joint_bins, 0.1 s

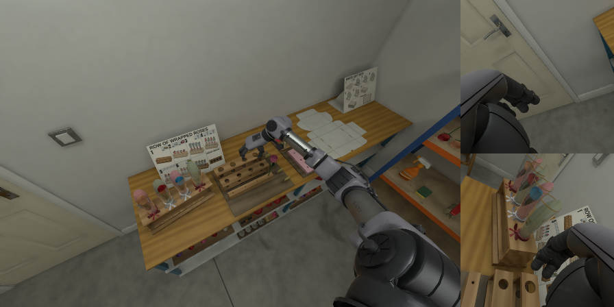R joints 12 51 81 80 -73 -55, 483 -517 325, 1 2 -100, 71 70 2, 60, tips 15 10 124, 24 84 125, 5 84 125, -11 40 66, -27 38 60. L joints 0 22 116 18 -78 10, 476 359 333, 0 0 -100, -100 0 0, 96, tips 15 12 123, 26 -105 124, 5 -106 125, -16 -106 122, -40 -102 103. Torso joints 677. Base. Head -48 52. Camera 210 -56 1024, 41 -46 -79, -74 -67 0

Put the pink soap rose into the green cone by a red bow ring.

128 133 118 136 128 117 159 128 128 128 128 128 128 128 128 128 128 128 128 128 128 128 128 128 128 128 128 128 255 128 128 128 128 128 128 128 128 128 128 128 128 128 128 128 128 128 128 128 128 128
